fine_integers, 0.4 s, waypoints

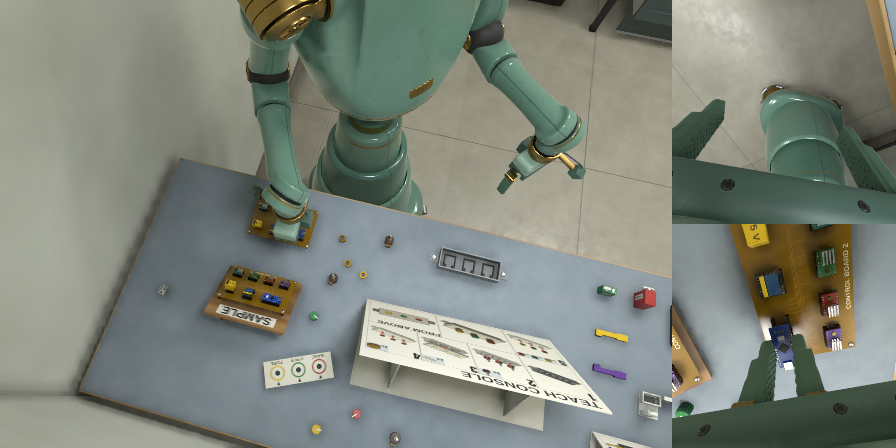R 178 -350 874, 1 0 -100, -66 75 0, 17. L 372 176 889, 0 0 -100, 0 -100 0, 110. Base. Camera 537 -482 1896, -29 20 -94, 56 83 0
17815,-34968,87432,-11015,29352,1,1734,37216,17600,88906,-31413,3,44,11000,0,0,0

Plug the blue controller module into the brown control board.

17760,-34903,86590,-11021,29351,1,882,37229,17582,88906,-31413,3,46,11000,0,-5,0
